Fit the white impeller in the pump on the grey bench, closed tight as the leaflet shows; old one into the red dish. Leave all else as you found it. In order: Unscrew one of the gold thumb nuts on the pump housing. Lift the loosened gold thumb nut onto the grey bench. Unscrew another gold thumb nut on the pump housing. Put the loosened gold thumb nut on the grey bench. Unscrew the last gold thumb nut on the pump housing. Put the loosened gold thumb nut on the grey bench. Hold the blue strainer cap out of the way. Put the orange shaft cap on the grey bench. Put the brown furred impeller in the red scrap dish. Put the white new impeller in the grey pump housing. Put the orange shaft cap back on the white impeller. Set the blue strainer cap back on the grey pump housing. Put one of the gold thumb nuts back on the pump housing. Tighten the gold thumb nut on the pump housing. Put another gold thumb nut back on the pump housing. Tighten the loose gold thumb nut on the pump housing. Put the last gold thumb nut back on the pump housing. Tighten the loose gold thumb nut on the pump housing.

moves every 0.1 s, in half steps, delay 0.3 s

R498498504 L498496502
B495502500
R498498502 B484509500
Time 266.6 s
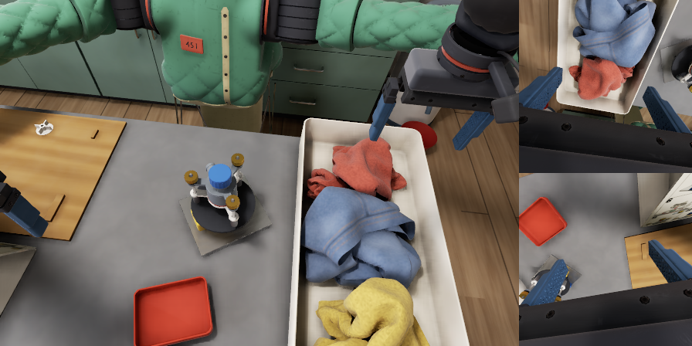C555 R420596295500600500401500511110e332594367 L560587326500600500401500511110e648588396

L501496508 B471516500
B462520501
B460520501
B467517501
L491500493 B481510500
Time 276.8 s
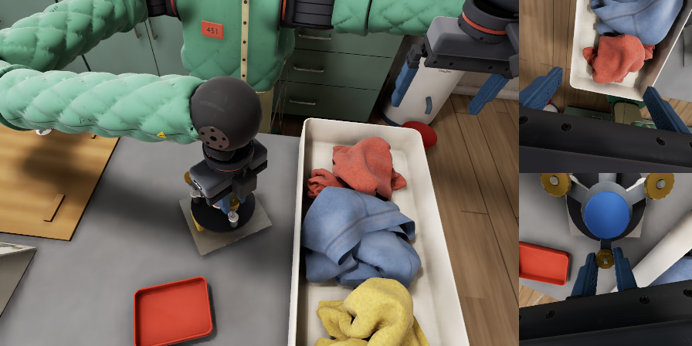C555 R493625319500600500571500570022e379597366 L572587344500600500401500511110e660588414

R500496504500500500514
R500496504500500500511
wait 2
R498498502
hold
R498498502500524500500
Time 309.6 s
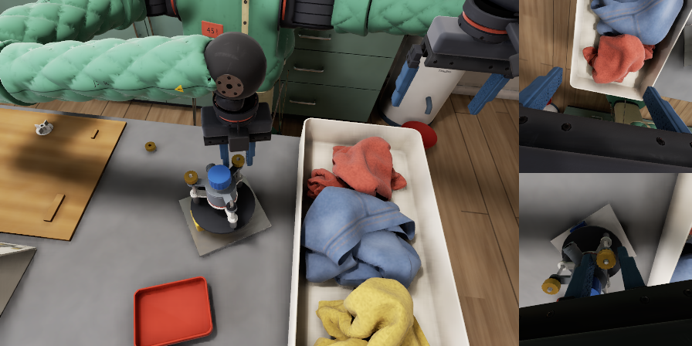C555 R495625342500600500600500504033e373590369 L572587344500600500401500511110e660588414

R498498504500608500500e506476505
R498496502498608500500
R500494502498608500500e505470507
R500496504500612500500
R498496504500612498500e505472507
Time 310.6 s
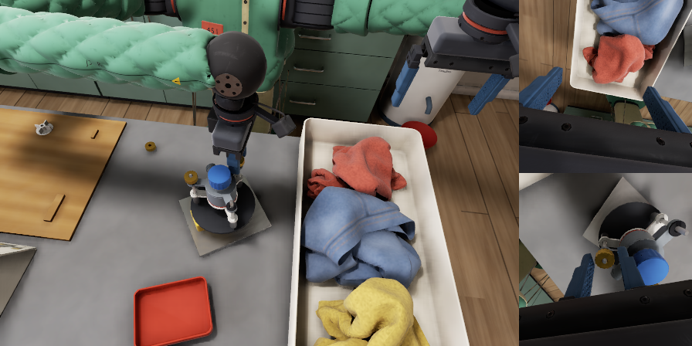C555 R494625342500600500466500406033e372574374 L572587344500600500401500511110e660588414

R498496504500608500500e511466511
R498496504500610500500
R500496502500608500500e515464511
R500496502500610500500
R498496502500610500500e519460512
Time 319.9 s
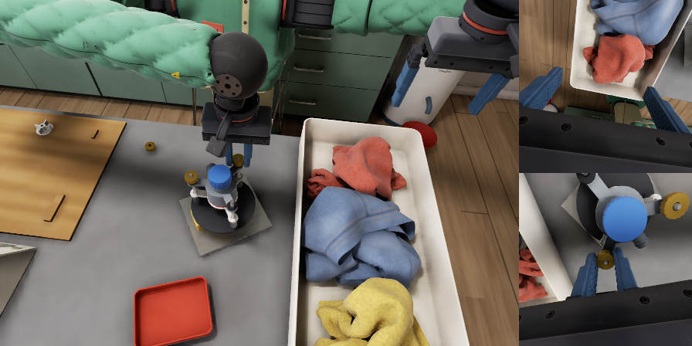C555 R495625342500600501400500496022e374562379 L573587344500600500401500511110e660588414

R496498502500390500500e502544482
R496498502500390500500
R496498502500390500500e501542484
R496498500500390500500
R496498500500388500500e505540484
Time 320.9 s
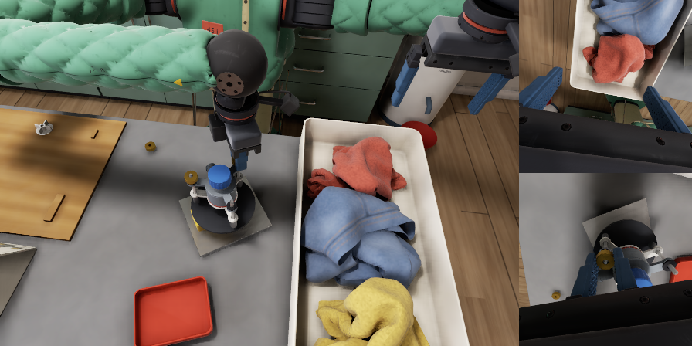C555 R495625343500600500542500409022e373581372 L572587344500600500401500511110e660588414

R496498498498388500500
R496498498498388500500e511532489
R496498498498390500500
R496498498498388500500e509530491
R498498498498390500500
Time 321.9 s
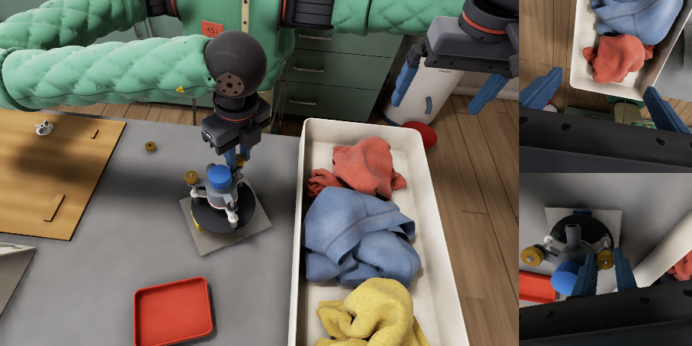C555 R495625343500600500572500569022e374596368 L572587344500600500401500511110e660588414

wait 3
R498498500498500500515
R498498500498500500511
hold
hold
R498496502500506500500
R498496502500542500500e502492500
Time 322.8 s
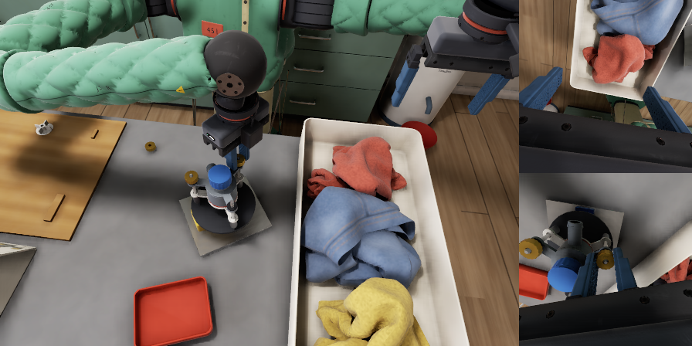C555 R495625342500600500568500573022e374596368 L572587344500600500401500511110e660588414

R498496502500582500500
R498496504498606500500
R500498504498608500500e500478504
R500498502500610500500
R498496502500610500500
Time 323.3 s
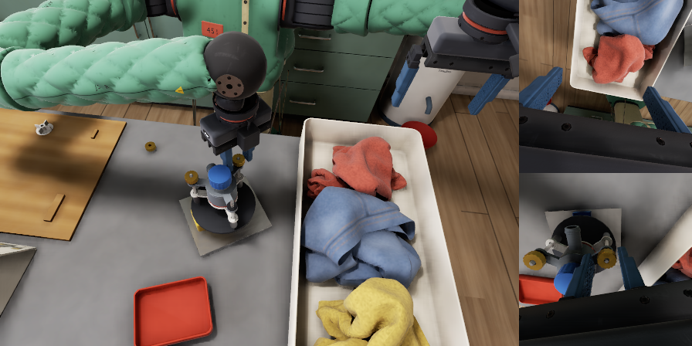C555 R495625342500600500586500550033e374594368 L572587344500600500401500511110e660588414

R498496502500612498500e502478504
R498498502500608500500
R500496502500610500500e506472505
R500498504500608500500
R498494502498610500500
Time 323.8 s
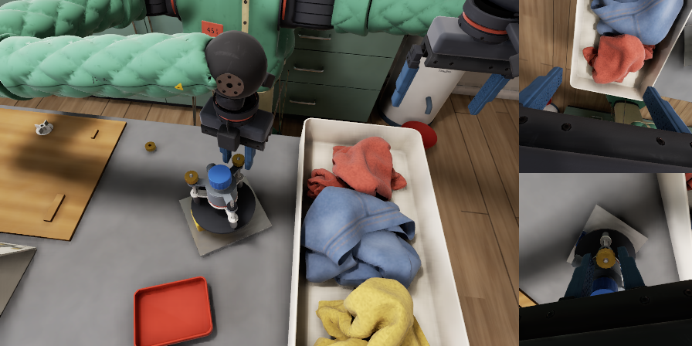C555 R495625342500600500590500457033e373587370 L573587344500600500401500511110e660588414

R498498502500608500500e506474505
R498496504500608500500
R498496504500610500500e507470507
R498498502500610500500
R500496502500610498500e507470509
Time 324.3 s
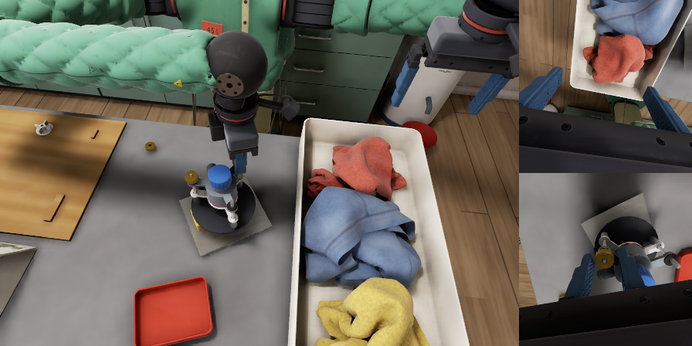C555 R495625342499600500514500401033e373579372 L572587344500600500401500511110e660588414

R500496502498610500500
R498496504498608500500e509466509
R498498504500610500500
R498496502500610498500e511466509
R498498502500608498500
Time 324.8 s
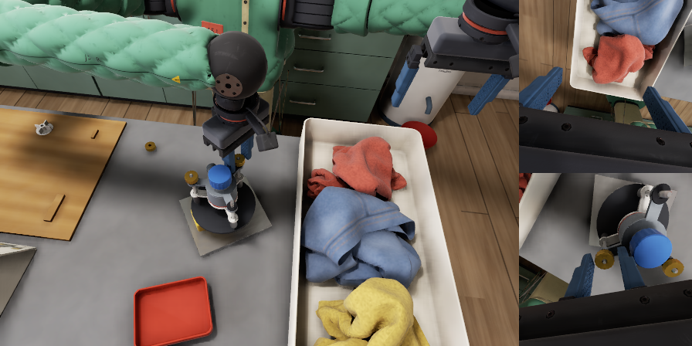C555 R495625342500600500426500433033e373569376 L572587344500600500401500511110e660588414

R500496502500610500500e515462511
R500496504500608500500
R500496502500612500500e519460514
R498498502500612500500
R498496502500610500500e521458516
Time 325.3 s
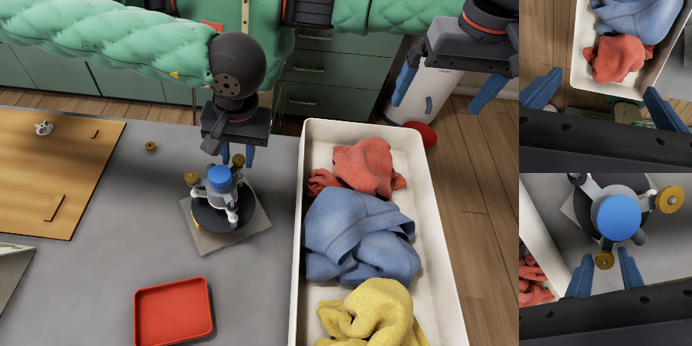C555 R495625342500600501403500524033e374559380 L572587344500600500401500511110e660588414

R498496502498610500500
R498496502498602500500e523458516
R498496504500564500500
R498496504500524500500
hold
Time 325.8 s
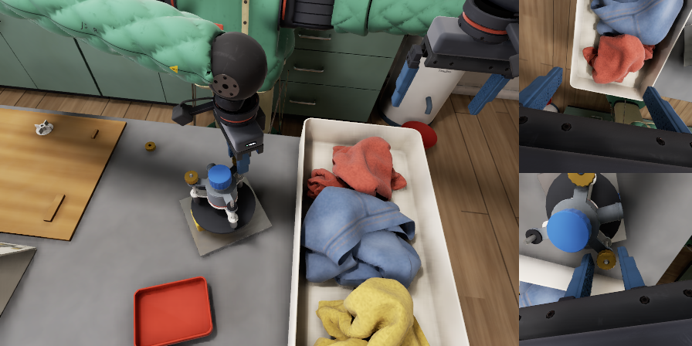C555 R495625342500600500468500595033e378546386 L572587344500600500401500511110e660588414

R498498502500500498467
hold
hold
hold
R500496502498492500500
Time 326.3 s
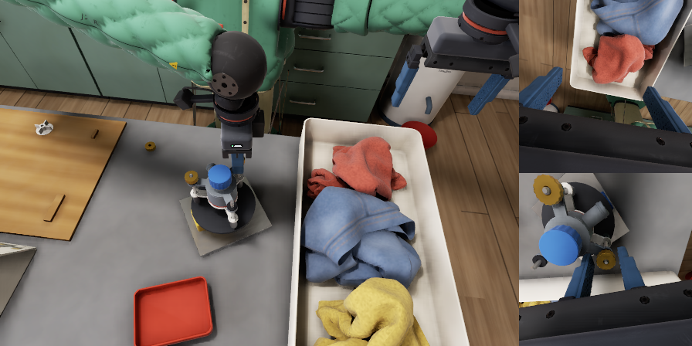C555 R495625342500600501496499600029e379542388 L572587344500600500401500511110e660588414

R500496502498456500500
R500496502500416500500e495546471
R498496502500392500500
R500496502500390500500e493558469
R498496502500388500500
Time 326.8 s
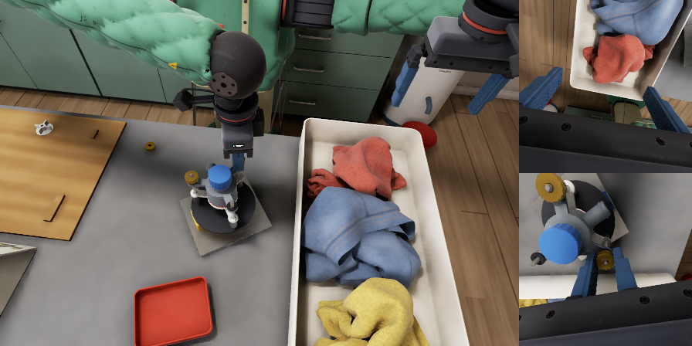C555 R495625342500600500485500599022e378544387 L572587344500600500401500511110e660588414

R498496502500388500500e495556471
R498496502500388500500
R498496504500390500500e498552474
R498496504500390500500
R498496502500390500500e502548478
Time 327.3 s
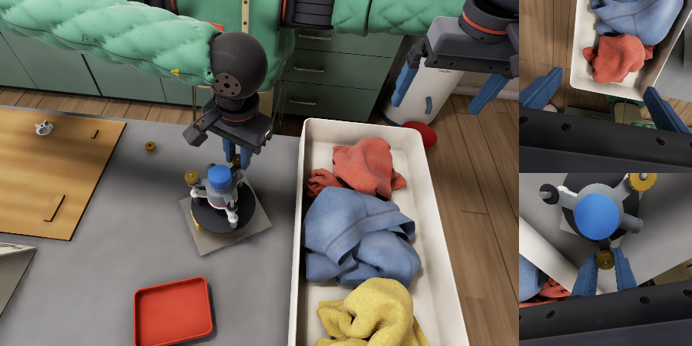C555 R495625342500600500409500542022e375557381 L573587344500600500401500511110e660588414

R498496502500390500500
R496496502500388500500e504546480
R496496502500390500500
R496496502500392500500e506540482
R496496502500390502500
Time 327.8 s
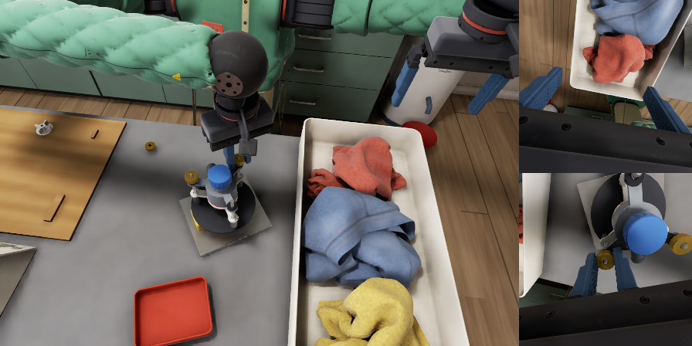C555 R495625342500600500415500448022e373568376 L573587344500600500401500511110e660588414

R496496500500388502500
R496496500500390500500e510542483
R496496500500390500500
R496498500500390500500e509534487
R498498498500388502500
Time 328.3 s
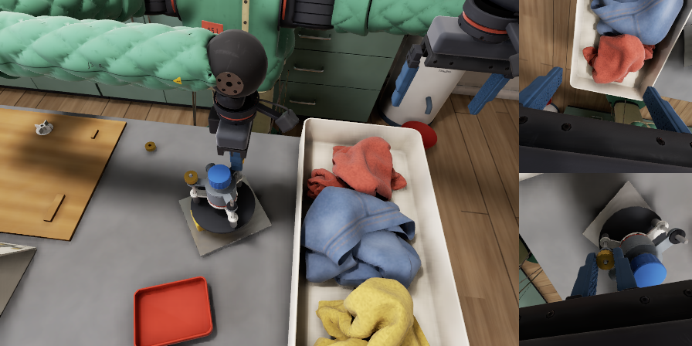C555 R495625343500600500497500400022e372578373 L572587344500600500401500511110e660588414

R496496498498390500500
R496496498498388500500e509538487
R496498500498388502500
R496498500498388502500e513526489
R496498500498390500500
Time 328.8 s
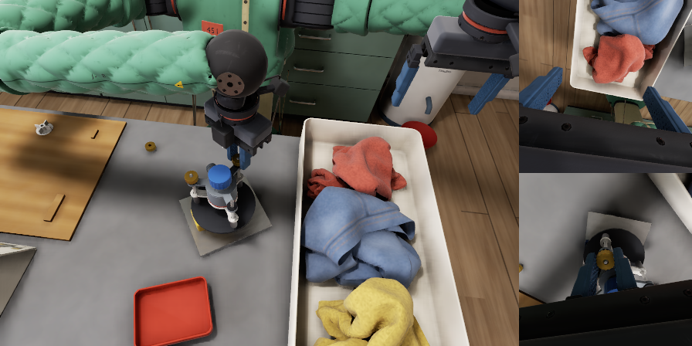C555 R495624343500600500582500442022e373587370 L573587344500600500401500511110e660588414

R496496500500396500500
R496492500498434500500e511514493
R498488500
R498488500498496500500
hold
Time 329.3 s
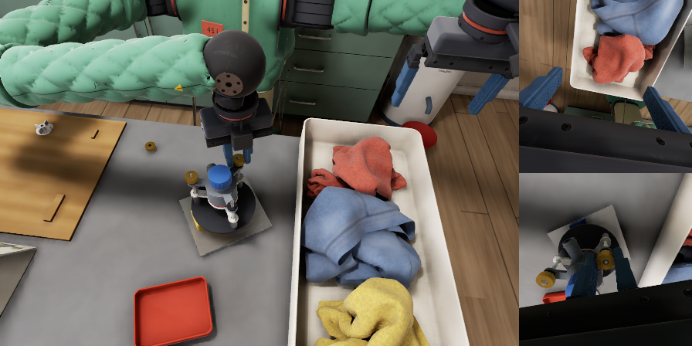C555 R495624343501600500593499536022e374594368 L572587344500600500401500511110e660588414

hold
hold
hold
R498488500e506486501
R498478500e506468505
R498466500e505452509
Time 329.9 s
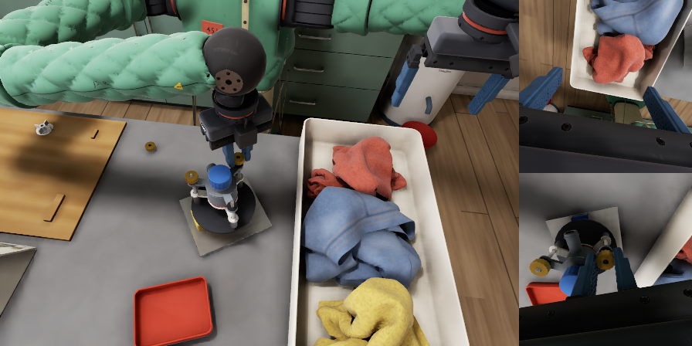C555 R495623342501600500588499547022e374594368 L572587344500600500401500511110e660588414

R496460502498506500500e505456509
R484456505498526500500e499464510
R467456511500548500500e480472516
R432466522500570500500e445474533
R397482533500588500500e411482552
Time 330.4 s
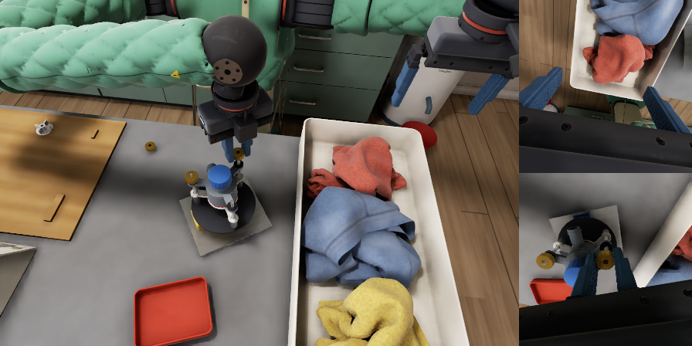C555 R495618342500600500589500546022e373585370 L572587344500600500401500511110e660588414

R376496539500596500500e394490565
R376508541502598500500e397496569
R380528537502602500500e399502573
R388552536502602500500
R397570531500600500500
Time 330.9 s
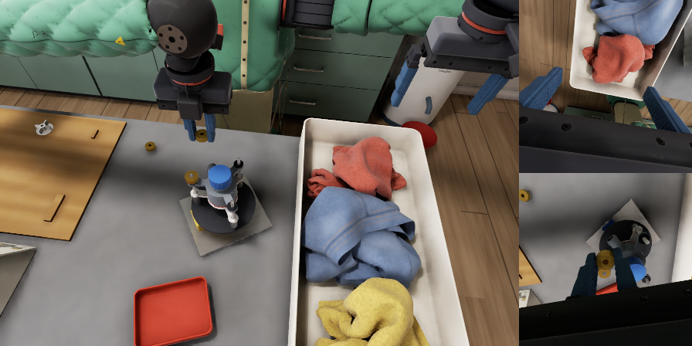C555 R476612347500600499599499484022e355578382 L572587344500600500401500511110e660588414

R401582531500600500500e420534567
R405586529502596500500e426536566
R409586530502596500500e432540564
R419582527500590500500e445538557
R432580524500584502500e454546546
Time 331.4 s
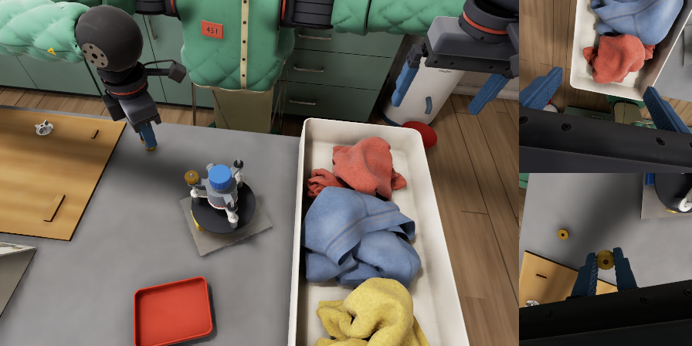C555 R447627355500600499549499413022e330582401 L573587344500600500401500511110e660588414

R459570514500562500500e474552522
R483560507500540500500
R496546502500522500500
R500532502
R500518502
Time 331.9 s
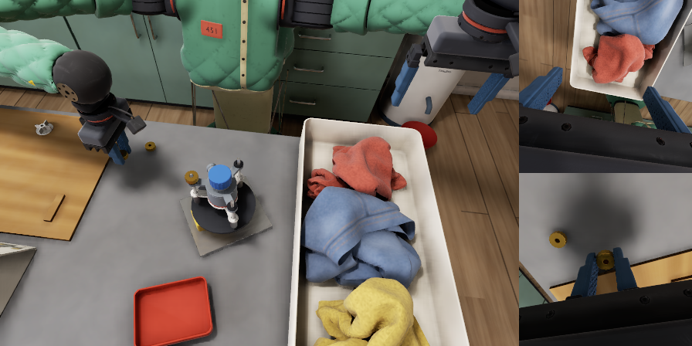C555 R429648361500600500476500403022e315592415 L572587344500600500401500511110e661588415

R498510502
R498504502
hold
hold
R498500502500500500514
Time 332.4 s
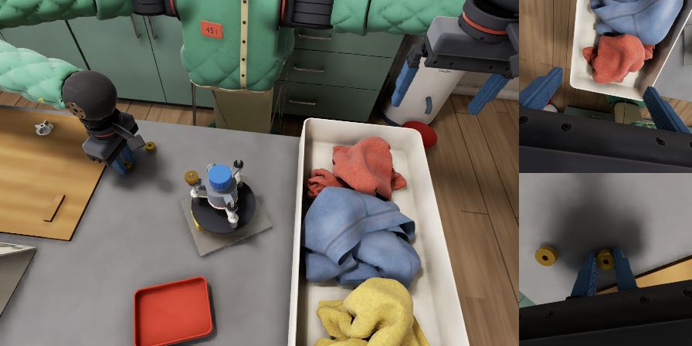C555 R428657361500600500466500406022e314597415 L572587344500600500401500511110e660588414

R498500502500500500512
hold
hold
R500494502
R500486504
R500478502
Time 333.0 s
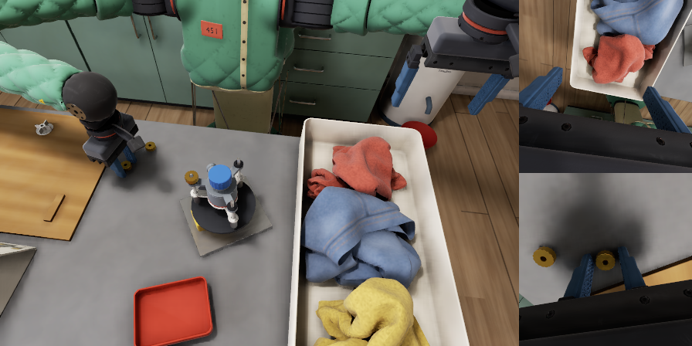C555 R428657361500600500466500406034e314597415 L572587344500600500401500511110e660588414

R498472502
R502462500500514500505
R506452499500540500500
R519440488500568500500e524460478
R536432477500592500497e539448463
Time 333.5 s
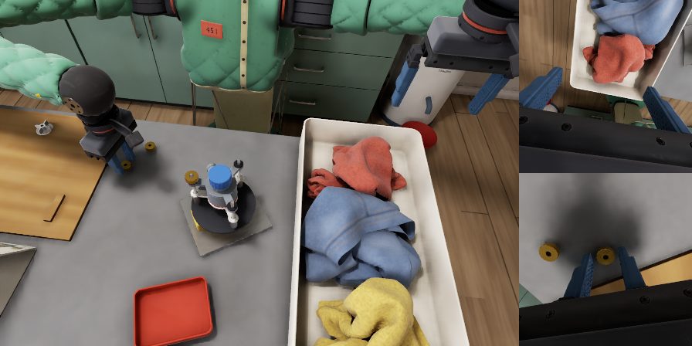C555 R428653361500600500466500406034e315596415 L572587344500600500401500511110e660588415

R553424467500606500500e551440452
R558426463500610500500e559442449
R560424461500614500500e560436453
R558426463500612500500e562436457
R557426465498610500500e564434464
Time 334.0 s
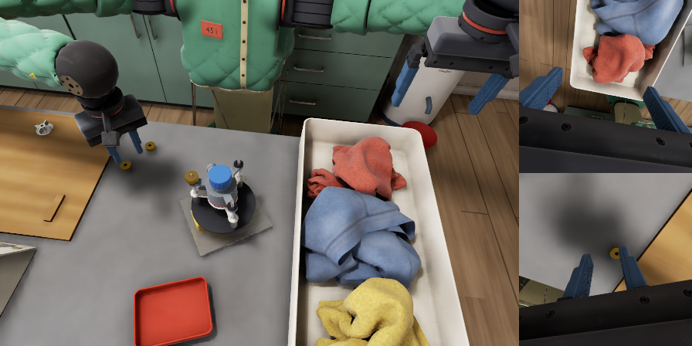C555 R437637355500600501412500453036e321585409 L573587344500600500401500511110e661588415

R562424463498614500500e567432466
R564434462498612498500e573436466
R566446458500612498500e577436467
R568462456500610500500e583442465
R572478454498606500500e588452462
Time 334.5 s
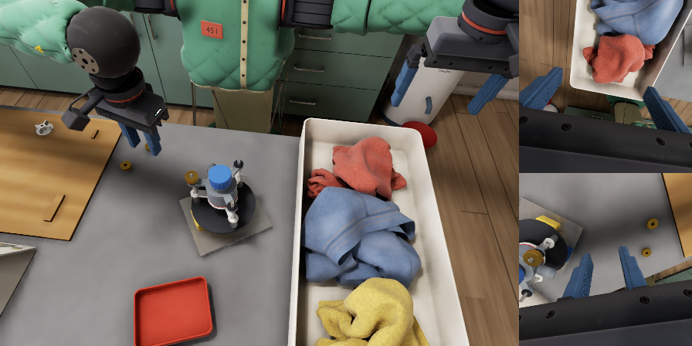C555 R453618345500600501413499549036e338566401 L572587344500600500401500511110e660588414

R566492458498590500500e582464463
R547496468498566500500e563476472
R526498482498540500500e540490482
R511496495498518498500e521500488
hold
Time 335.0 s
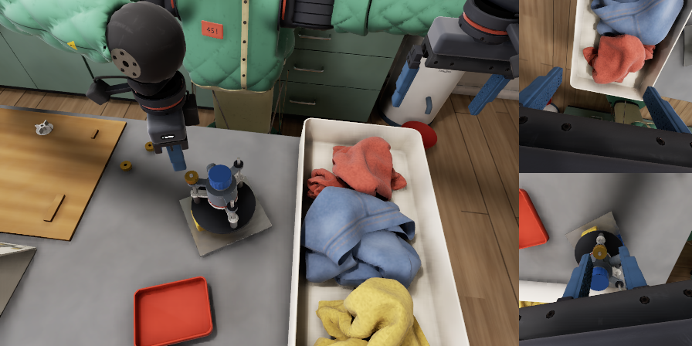C555 R471612334500600501483499599036e358551394 L573587344500600500401500511110e660588414

hold
hold
hold
hold
hold
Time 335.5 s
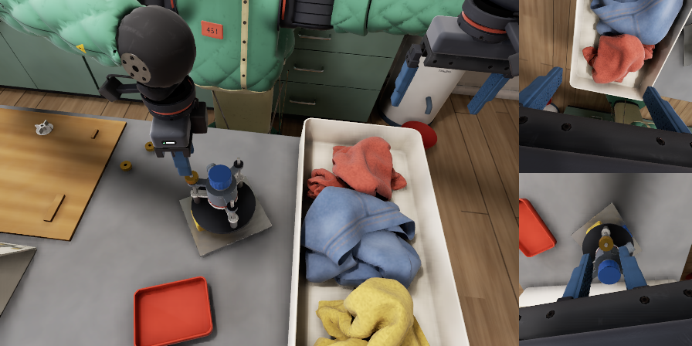C555 R473612332500600500496500600036e362548393 L572587344500600500401500511110e660588414

hold
R500510504
R500522504
R500536502
R500542502
R500542502
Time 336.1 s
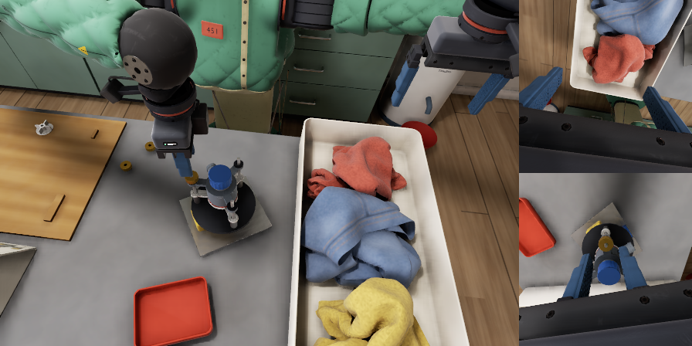C555 R474614332500600500496500600036e362549392 L572587344500600500401500511110e660588414

R500532504
R500522504500500500500
R498514502
R498508502
hold
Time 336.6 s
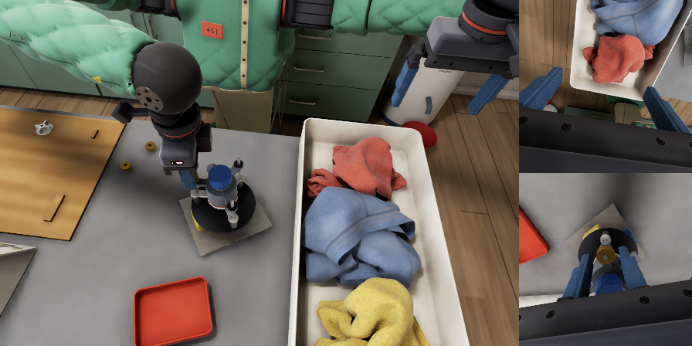C555 R474624332500600500496500600036e362553390 L572587344500600500401500511110e660588414

hold
R498496502500500500464
hold
hold
hold
R500498502500492500500
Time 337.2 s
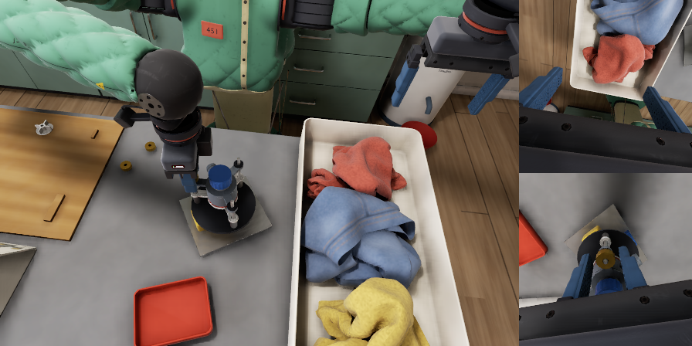C555 R474625332500600500496500600036e361554389 L572587344500600500401500511110e660588414

R500498502500456500500e505518486
R500498502500418500500
R500496502500394500500e498544476
R500496502500390500500
R500496502500390500500e498544478
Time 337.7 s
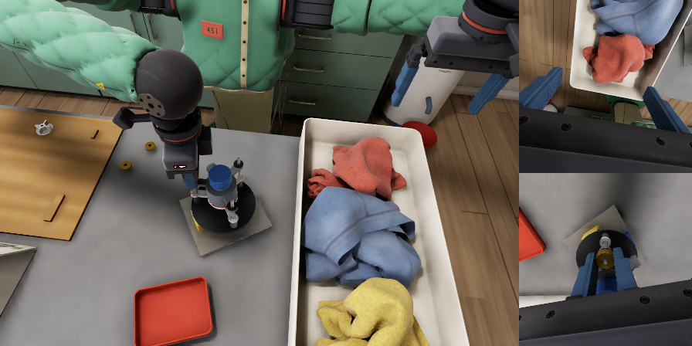C555 R474625332500600500484500599022e361555389 L572587344500600500401500511110e660588414

R500496502500388500500
R500496502500388500500e500544480
R500496502500390500500
R500498502500388500500e502542480
R500498502500388500500
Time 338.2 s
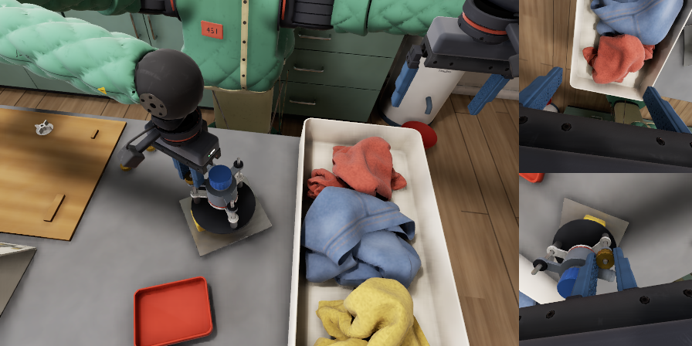C555 R474625332500600500410499543022e359565385 L572587344500600500401500511110e660588414

R500498502500390500500e504538482
R500496502500388500500
R500496502500388500500e506540482
R500496502500388500500
R500496502500386500500e507534485
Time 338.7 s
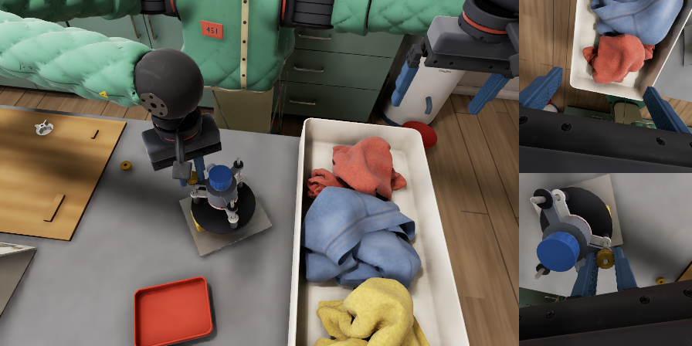C555 R474625332500600500413500450022e358574382 L572587344500600500401500511110e660588414

R500496502500388500500
R500498502500390500500e509532485
R500496502500390500500
R500496502500390500500e509530487
R500496502500388500500
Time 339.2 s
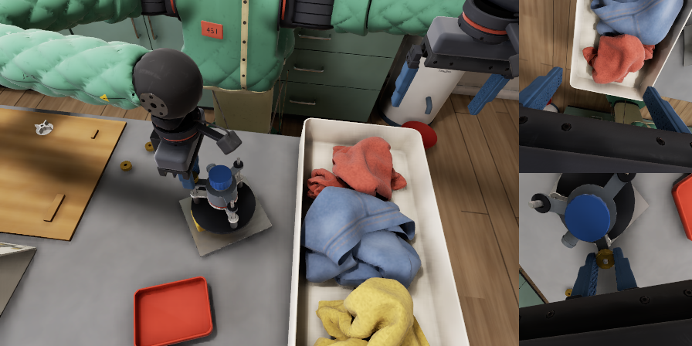C555 R474625332500600500494500400022e357582379 L572587344500600500401500511110e660588414

R500496502500390500500e509530487
R500496502500388500500
R500496502500390500500e507530489
R500496504500388500500
R500496504500388500500e507526491
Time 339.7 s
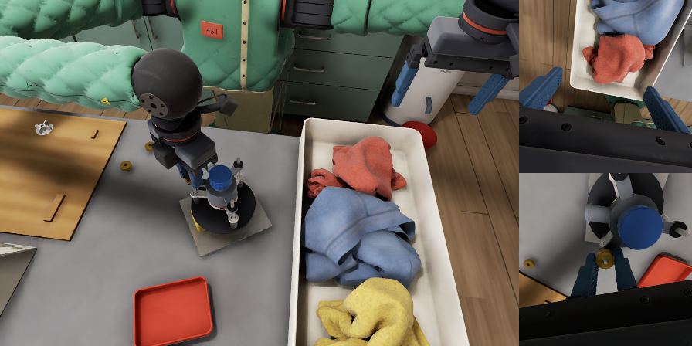C555 R474625332500600500580500440022e357589377 L572587344500600500401500511110e660588414

R500498504500388500500
R500498504500388500500
R500496504500398500500e509524491
R500498504500432500500
hold
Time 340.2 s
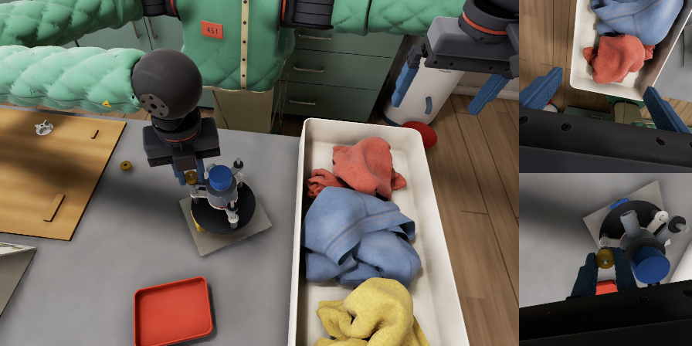C555 R474625332500600500594500533022e358595376 L572587344500600500401500511110e660588414

hold
hold
R500498502500500500514
R500498502500500500511
hold
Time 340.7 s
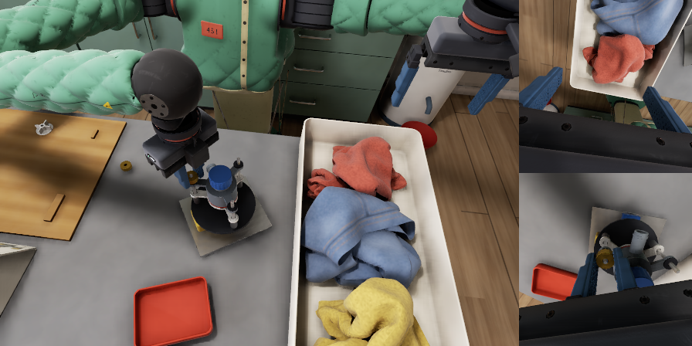C555 R474625332500600500568500574022e358597375 L572587344500600500401500511110e660588414

hold
R498496504500524500500
R498496504500566500500
R498496502498598500500e500486502
R498496502498608500500
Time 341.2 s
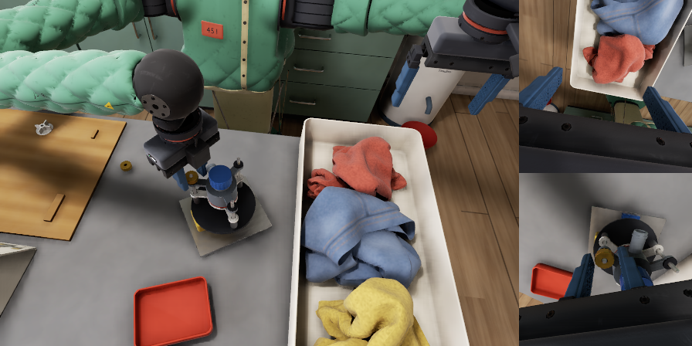C555 R474625332500600500568500573033e359597375 L573587344500600500401500511110e660588414

R498496502500610500500e502480502
R498498502500612500500
R498496502500610500500e506482501
R500498504500610500500
R500498502500610500500e504480502
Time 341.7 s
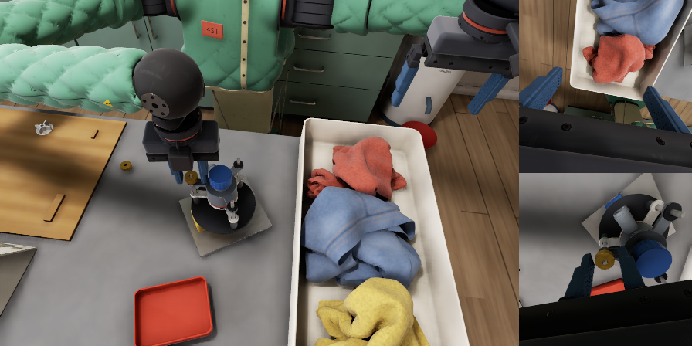C555 R474625332500600500600500495033e358593376 L572587344500600500401500511110e660588414

R498496502500608500500
R498496502498612500500
R498498504498612500500e506478503
R498496502500608500500
R498494502500610498500e508476503
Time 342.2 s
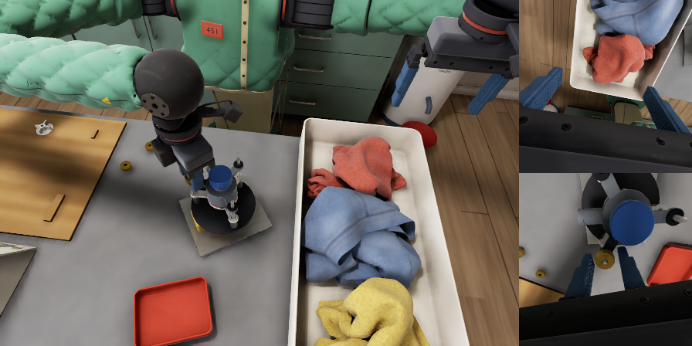C555 R474625332500600500551500414033e358587378 L572587344500600500401500511110e660588414

R500498502500610498500
R498496504500610500500e508476503
R498498504500608500500
R498496502500608500500e510474503
R498498502500610500500
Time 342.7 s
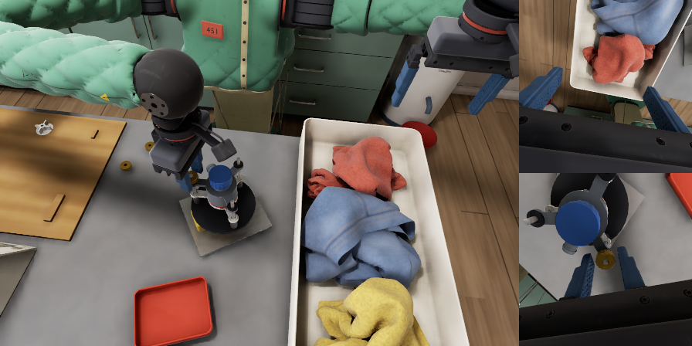C555 R474625332500600500456500410033e357580380 L572587344500600500401500511110e660588414

R500496502500608500500e510472505
R500498502500610500500
R498496502498612500500e512472505
R498496504498610500500
R498496504500608498500e511470507
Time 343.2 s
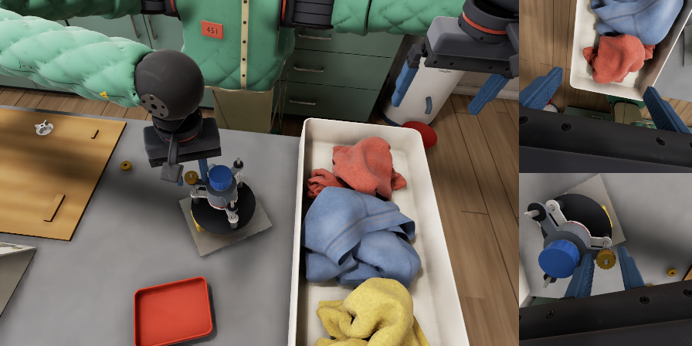C555 R474625332499600501401499486033e358572382 L572587344500600500401500511110e660588414

R498498502500586498500
R498496502500544500500
R498498502500512500500
hold
R498496502498500500467
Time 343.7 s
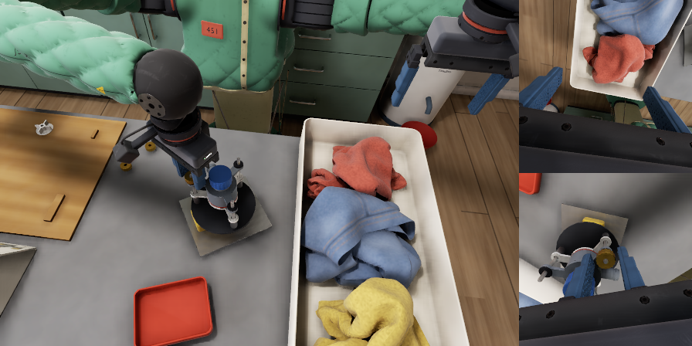C555 R474625332500600501425500566033e359563386 L572587344500600500401500511110e660588414

hold
R500496504500500500500
hold
R500496502500476500500
R500496502500434500500e501530484
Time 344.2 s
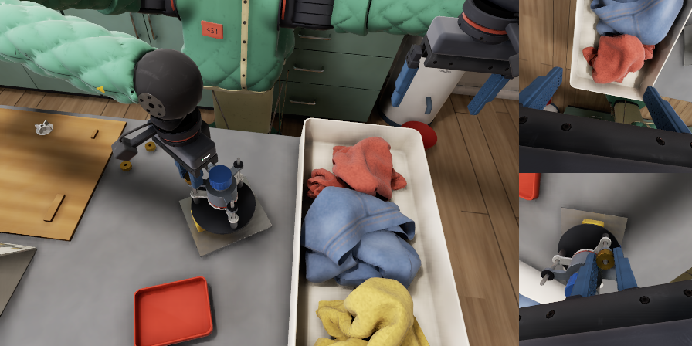C555 R474625332500600500427500568022e359563386 L572587344500600500401500511110e660588414

R500496502500402500500
R500496502500392500500e502540480
R500496502500390500500
R500496502500388500500e504542480
R500496504500388500500
